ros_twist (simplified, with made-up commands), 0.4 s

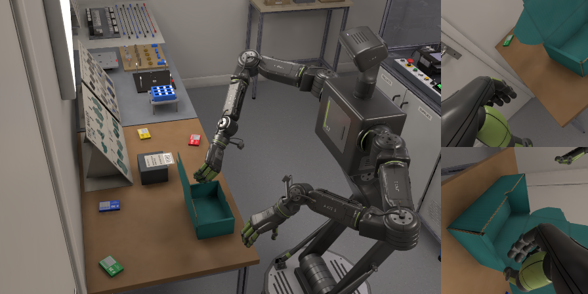R 552 -141 106, 68 -9 -73, 6 100 -7, 15, tips 15 32 124, 21 62 125, 4 62 125, -13 60 122, -27 63 110. L 450 244 152, -2 0 -100, -98 18 2, 72, tips 15 -3 125, 21 -90 125, 4 -90 125, -12 -91 122, -27 -93 108. Base. Camera 898 1187 1278, -24 -76 -60, -96 27 4

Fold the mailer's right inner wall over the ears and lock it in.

right_twist: {linear: {x: 0.001, y: 0.000, z: -0.048}, angular: {x: 0.00, y: 0.00, z: 0.00}}
right_gripper: {position: 0.003}
right_thumb: {thumb_x: 0.000, thumb_y: 0.008, thumb_z: 0.000}
right_index: {index_x: 0.000, index_y: -0.014, index_z: 0.000}
right_middle: {middle_x: 0.000, middle_y: -0.011, middle_z: 0.000}
right_ring: {ring_x: 0.000, ring_y: -0.013, ring_z: 0.000}
right_little: {little_x: 0.000, little_y: -0.017, little_z: 0.000}
left_twist: {linear: {x: 0.001, y: 0.000, z: 0.000}, angular: {x: 0.00, y: 0.00, z: 0.00}}
left_gripper: {position: 0.072}
left_thumb: {thumb_x: 0.000, thumb_y: 0.000, thumb_z: 0.000}
left_index: {index_x: 0.000, index_y: 0.000, index_z: 0.000}
left_middle: {middle_x: 0.000, middle_y: 0.000, middle_z: 0.000}
left_ring: {ring_x: 0.000, ring_y: 0.000, ring_z: 0.000}
left_little: {little_x: 0.000, little_y: 0.000, little_z: 0.000}
cmd_vel: {linear: {x: 0.000, y: 0.000}, angular: {z: 0.000}}
